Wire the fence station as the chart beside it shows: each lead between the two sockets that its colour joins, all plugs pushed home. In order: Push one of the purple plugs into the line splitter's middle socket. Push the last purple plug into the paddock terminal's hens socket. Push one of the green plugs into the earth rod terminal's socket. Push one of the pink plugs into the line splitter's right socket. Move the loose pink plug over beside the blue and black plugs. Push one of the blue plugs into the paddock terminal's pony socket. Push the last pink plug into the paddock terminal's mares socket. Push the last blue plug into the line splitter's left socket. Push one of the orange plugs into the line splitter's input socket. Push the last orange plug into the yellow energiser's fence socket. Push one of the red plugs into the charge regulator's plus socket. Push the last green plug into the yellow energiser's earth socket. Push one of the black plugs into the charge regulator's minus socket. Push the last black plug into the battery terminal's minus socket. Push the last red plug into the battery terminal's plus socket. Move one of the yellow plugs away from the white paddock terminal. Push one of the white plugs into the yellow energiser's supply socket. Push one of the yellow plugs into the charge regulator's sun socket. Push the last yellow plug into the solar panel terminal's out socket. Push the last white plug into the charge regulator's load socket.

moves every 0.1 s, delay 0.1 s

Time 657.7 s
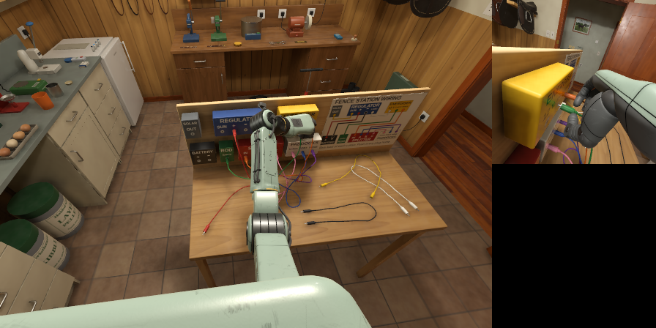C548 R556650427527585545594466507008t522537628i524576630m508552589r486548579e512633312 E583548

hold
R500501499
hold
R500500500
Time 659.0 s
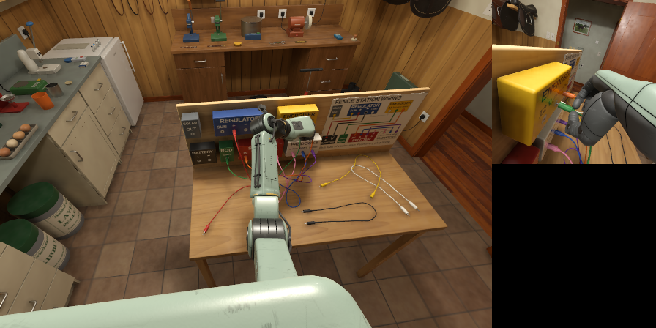C548 R556650426527584547594466507000t522543629i525567630m508552589r486548579e512636309 E583548

Rt500501499i500499499
Rt500505497i500495497m500500498r500500498
Rt501508496i501492496m500500496r500500496
Rt501509496i502491496
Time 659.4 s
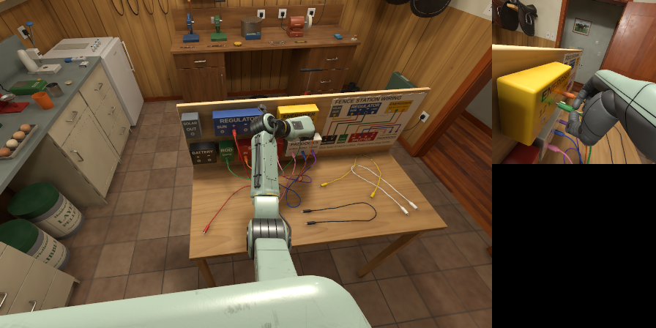C548 R556650426527584547594466507000t522543629i525566631m508552588r486548578e512636309 E583548

Rm500500496r500500496
Rm500500496r500500497
Rt501510496m500500496r500500497
Rt501510495i502490494m500500496r500501497
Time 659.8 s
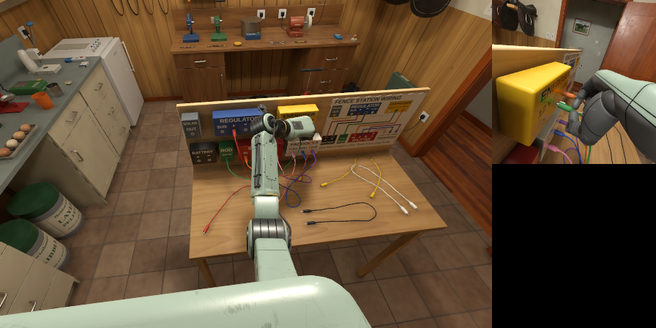C548 R556650426527584547594466507000t523544629i525566631m508552582r487548573e512636309 E583548

Rm500500496r500501497
Ri501490494m500500496r500501497
hold
Rm500501498r500501498
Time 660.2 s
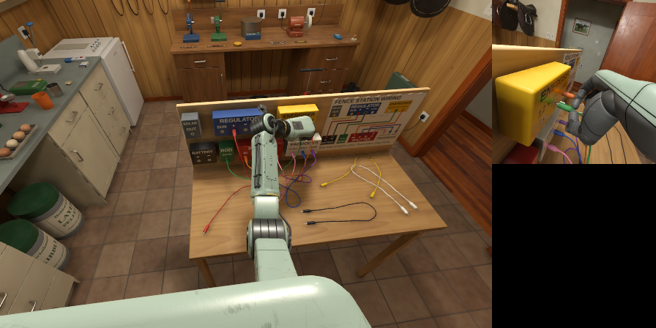C548 R556650426527584547594466507000t523544629i525566631m508552577r486550570e512636309 E583548

Rt501510495i502489494m500502499
R500499501t501511495r500502499
R500499502t501511494
R499499504r500501499
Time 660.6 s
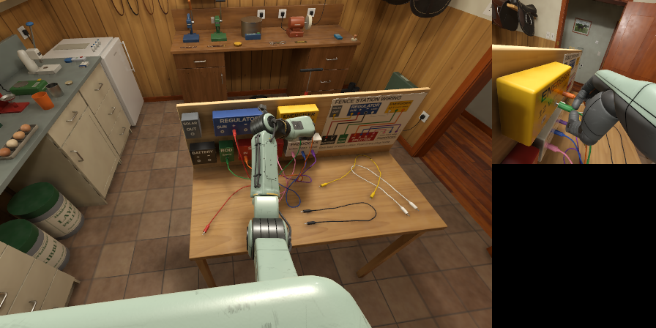C548 R556650426527584547594466507000t522544629i525566632m508554576r486551568e512635309 E583548

R498499505
R498499505
R498500506
R498501507
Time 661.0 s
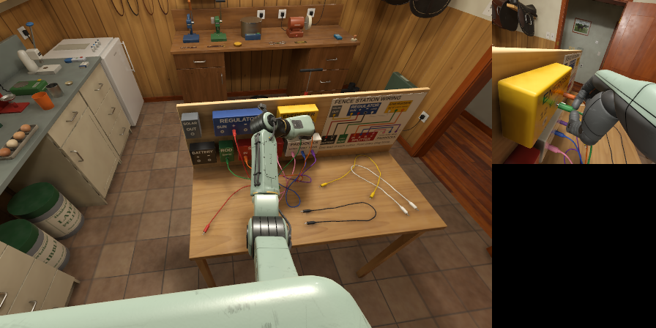C548 R556649427527584547594466507000t521544629i525566631m508554576r486552567e512635311 E583548

R497501507
R497501508
R497501508
hold
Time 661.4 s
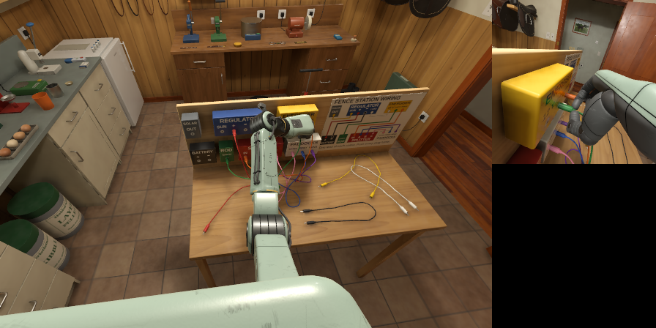C548 R556649429527584547594466506000t521544629i525566631m508554576r486552567e512634312 E583548

R497501505
hold
hold
hold
R497501506
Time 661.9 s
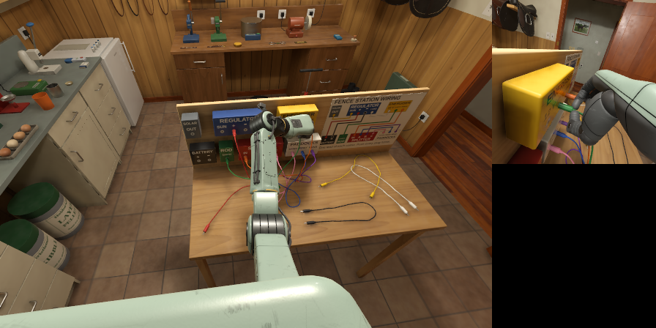C548 R556649429527584547594466506000t521545629i525566631m508554576r486552567e512633312 E583548

hold
R497502507
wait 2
R497501505
R498501503
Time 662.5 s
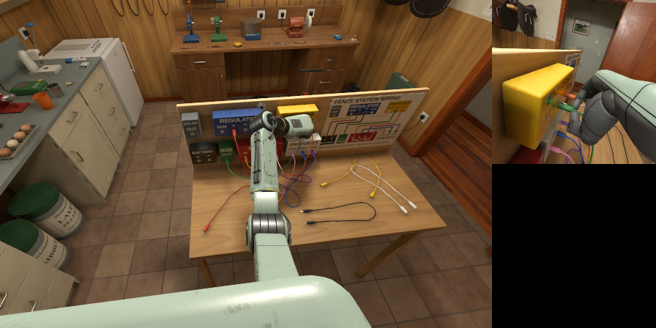C548 R556650429527584547594466506000t521545629i525566631m508554576r486552567e512633313 E583548

R499501502
R499500501
R499500500
R499500499
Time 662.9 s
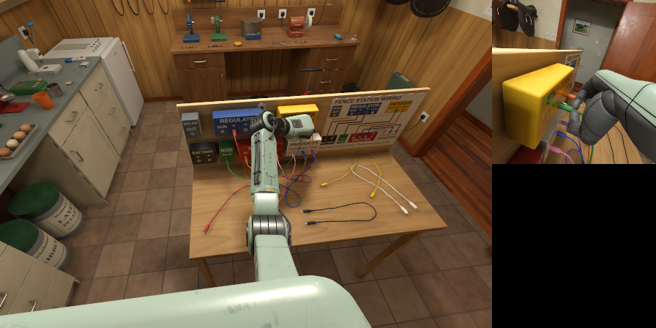C548 R556649428527584547594466506000t521545629i525566631m508554576r486552567e512634311 E583548

hold
hold
Rt501509495i501491494m500500501r500500501
R499500501t501502497i500498497m500499506r500498505
Rt500494500i499507499m500498509r500499506
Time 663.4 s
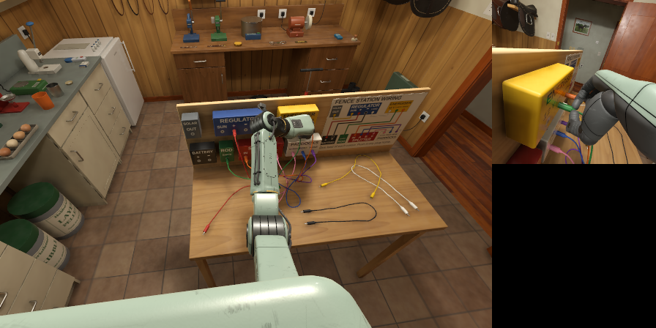C548 R556649428527584547594466507000t522545629i525566631m508554576r486552567e512634311 E583548

Rt501491502i499510500r500497509
R500500500t500492501i499510501r500498508
Rt500496500m500500503
Ri500501500m499500505
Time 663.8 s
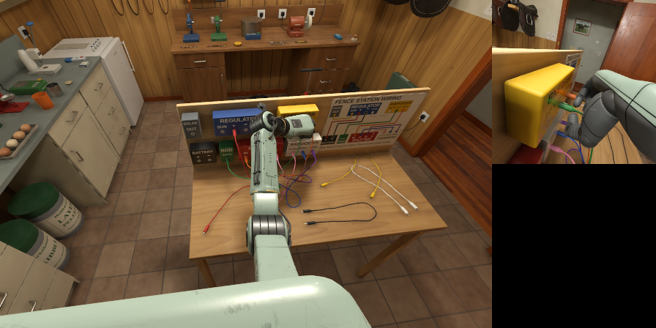C548 R556650428527584547594466507007t522537629i524575630m508552585r487548577e512634311 E583548

hold
hold
hold
R499497499t500499500i500501500
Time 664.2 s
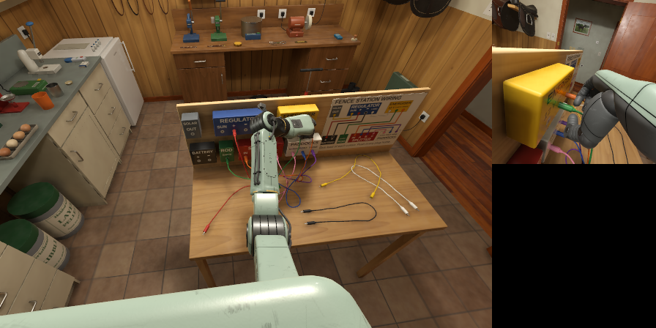C548 R556650428527584547594466507009t522536629i524577631m507552590r487548579e512634311 E583548

R498493497
R497488492
R497486486500499501500
R500491476500497501500
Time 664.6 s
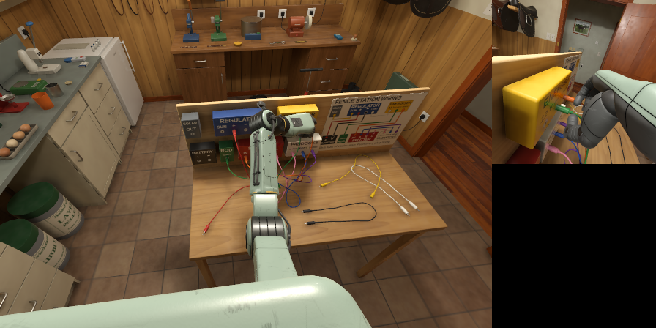C548 R555646426527584547594466507010t522535629i524578631m507552590r487548579e512635310 E583548

R505498468499494501500
R507503464498490501500
R508504463497487502500
R508505463497486502500
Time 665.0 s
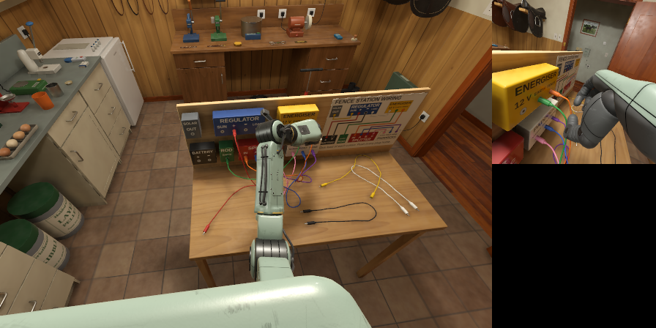C548 R556645412519585548593468519011t522535629i524578631m507552590r487548579e514645300 E583548

R508505466497485502500
R508507469497485502500
R508509472497485502500
R507511475496485502500
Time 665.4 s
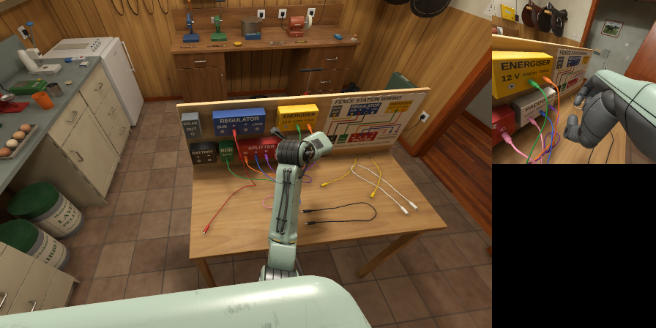C548 R558648397506588548587472540011t522535629i524578631m507552590r487548579e519654286 E583548

R507513477496485503500
R507515478497486503500
R508517479497486502500
R507518481497485502500
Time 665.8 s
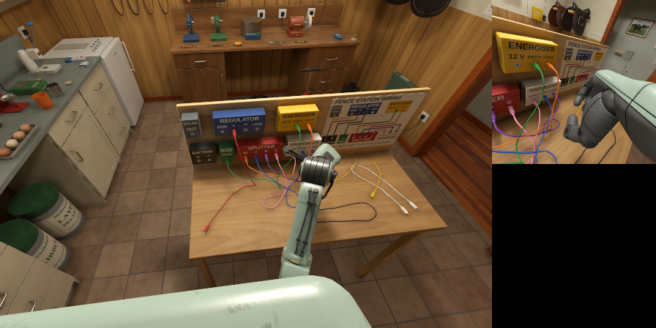C548 R560654386493590543577477560011t522535629i524578631m507552590r487548579e523659275 E583548

R507519482497485503500
R507520483497485503500
R506522484497485502500
R506522484497486502500
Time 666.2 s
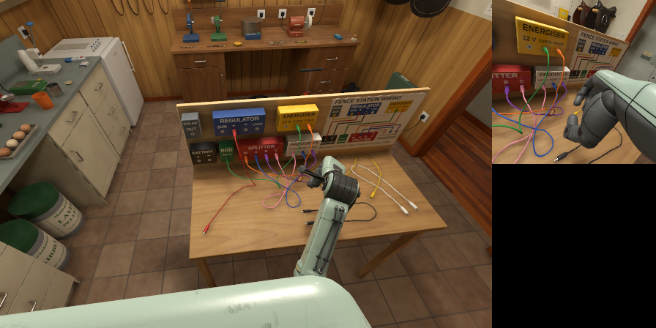C548 R562663377481591536561483577011t522535629i524578631m507552590r487548579e527661268 E583548

R506523485497486503500
R506524486497485503500
R506524486497485502500
R506525487497486502500
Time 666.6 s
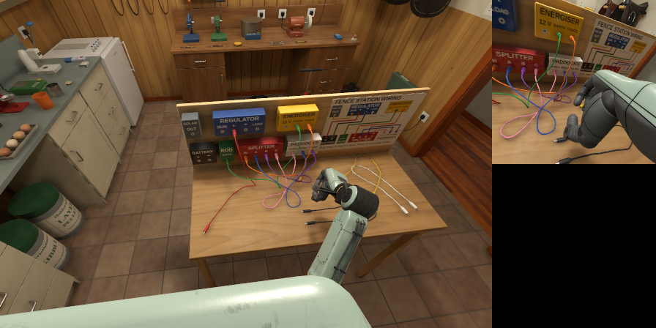C548 R564673370471592526542488590011t522535629i524578631m507552590r487548579e530662264 E583548

R505526487497486503500
R505528488497485502500
R505530489497485502500
R505532490497486502500
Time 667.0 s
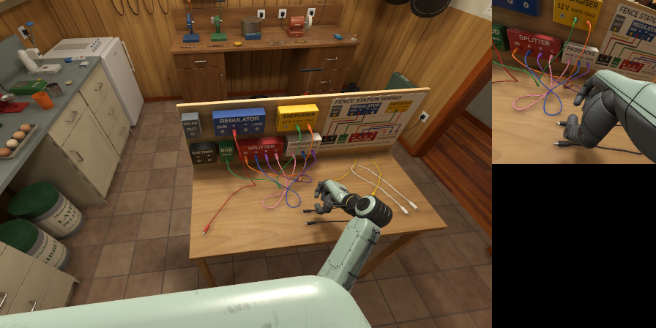C548 R565685363463592515521493597011t522535629i524578631m507552590r487548579e534662263 E583548

R504534490497486502500
R502533491498488502500
R502529493498490501500
R502523495498492501500
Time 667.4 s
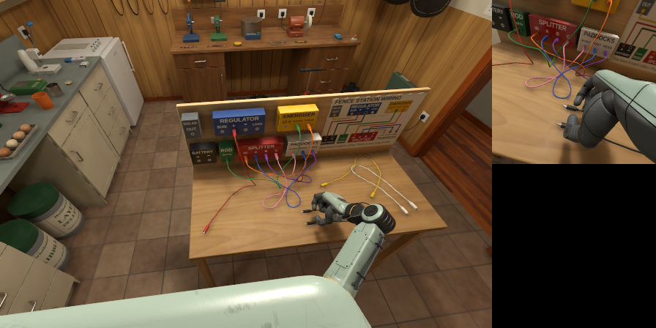C548 R566700358458591503502497600011t522535629i524578631m507552590r487548579e538660265 E583548

R501518497499495501500
R501512499499497500500
R501507499499498500500
hold
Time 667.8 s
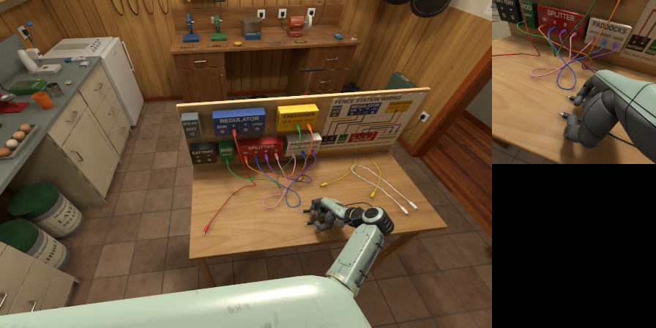C548 R567707356457590498494499600011t522535629i524578631m507552590r487548579e541658267 E583548

hold
R500500500
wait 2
R500502500
R500504500
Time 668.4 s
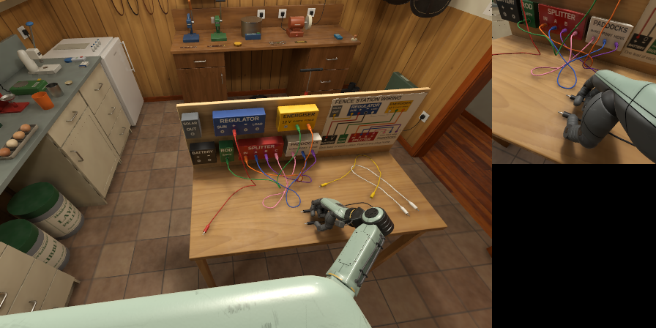C548 R567707356457590498493499600011t522535629i524578631m507552590r487548579e542658267 E583548

R500509501
R499512501500499499500
R499514501
R500513501
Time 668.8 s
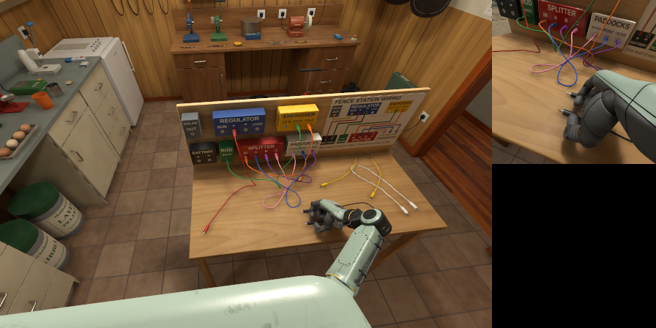C548 R567711356457590498493499600011t522535629i524578631m507552590r487548579e542658268 E583548

R500509500
R500505500
hold
hold
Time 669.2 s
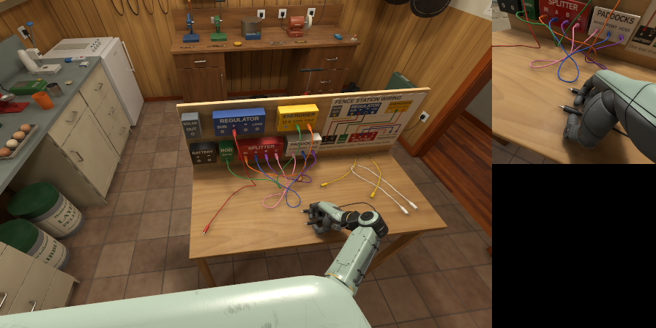C548 R567715357457590498492499600010t523535628i524578630m507552590r487548579e542658268 E583548

Rt499501500i499499500
Rt499504500i500496500
Ri500495500
hold
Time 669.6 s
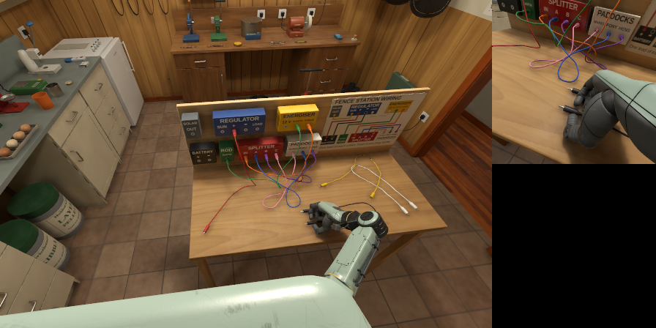C548 R567715357458590498492499600009t523536628i523576630m507552590r487548579e542658268 E583548

Ri501495500
Rt500502501i501495500
Ri501495500
Rt499502500i500495500
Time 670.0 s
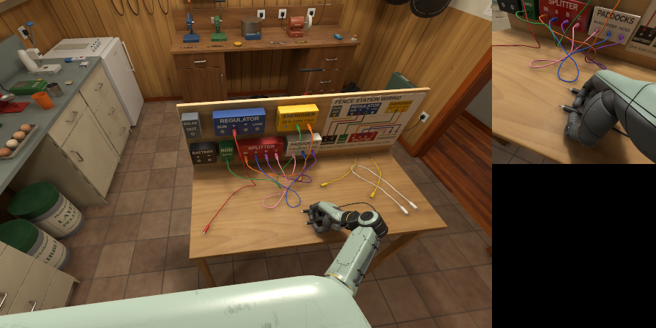C548 R567715357458591498492499600003t523539628i525570630m507552590r487548579e542658268 E583548

Rt499500500i499500500
Rt500501500i500499499m500500499
Rt500503499i500497498m500500497r500500497
Rt500504499i501495498m501500496r500500496
